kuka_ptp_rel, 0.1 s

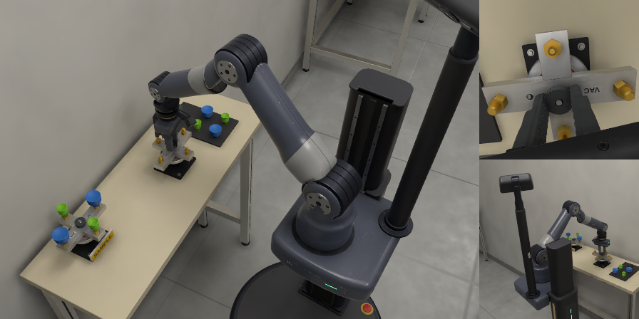R joints 94 53 70 0 57 159, 19 -537 949, 0 0 -100, 96 29 0, 26. Torso joints 583. Base. Camera 801 222 2062, -56 -37 -74, -55 84 0

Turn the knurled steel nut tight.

GRIP(0.3)
